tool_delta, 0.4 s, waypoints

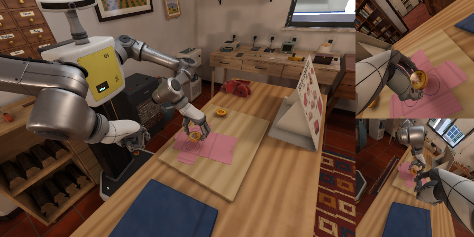R -164 364 327, 0 100 0, 70 0 71, 0, tips 27 86 102, 31 118 131, 5 44 71, -11 41 63. L 35 511 541, 0 100 0, -91 0 42, 53, tips 13 -15 134, 25 -85 135, 6 -84 136, -11 -44 64. Base. Camera 581, -5 61 79, 100 8 0

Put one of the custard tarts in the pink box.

R500500500t500500500i500500500m500500499r500500500 L510506514500500500485t500494500i499504500m500501499r500500500 B500500500
